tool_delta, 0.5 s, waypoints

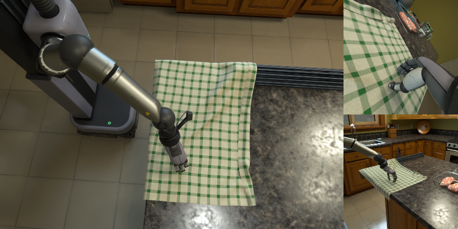R 28 839 127, 4 100 -1, 36 -3 -93, 36, tips 14 15 105, 18 63 105, 3 64 105, -10 64 103. Camera 1767, 0 95 33, 100 0 0

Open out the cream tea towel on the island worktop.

R456525502500500500499t499500499i500500500m500500500r500500500
